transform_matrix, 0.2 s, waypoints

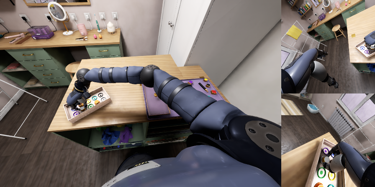R 518 187 39, 0 0 -100, -9 100 0, 11, tips 16 29 124, 15 64 125, 7 45 62, -10 43 56, -22 42 51. L 381 421 309, 0 0 -100, -97 -26 0, 96, tips 15 12 123, 21 -106 124, 4 -106 125, -13 -107 122, -28 -104 102. Camera 121 -28 537, 58 -23 -78, -37 -93 0
right matrix: -0.996 -0.090 0.002 0.518 -0.090 0.996 0.000 0.187 -0.002 0.000 -1.000 0.039; gripper: 0.011; thumb: 0.016 0.029 0.124; index: 0.015 0.064 0.125; middle: 0.007 0.045 0.062; ring: -0.010 0.043 0.056; little: -0.022 0.042 0.051
left matrix: 0.260 -0.966 0.004 0.381 -0.966 -0.260 0.000 0.421 0.001 -0.003 -1.000 0.309; gripper: 0.096; thumb: 0.015 0.012 0.123; index: 0.021 -0.106 0.124; middle: 0.004 -0.106 0.125; ring: -0.013 -0.107 0.122; little: -0.028 -0.104 0.102

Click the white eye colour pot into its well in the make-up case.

right matrix: -0.996 -0.089 0.004 0.518 -0.089 0.996 0.000 0.187 -0.004 0.000 -1.000 0.034; gripper: 0.000; thumb: 0.016 0.043 0.120; index: 0.017 0.050 0.120; middle: 0.007 0.045 0.063
left matrix: 0.260 -0.966 0.004 0.381 -0.966 -0.260 0.000 0.421 0.001 -0.004 -1.000 0.309
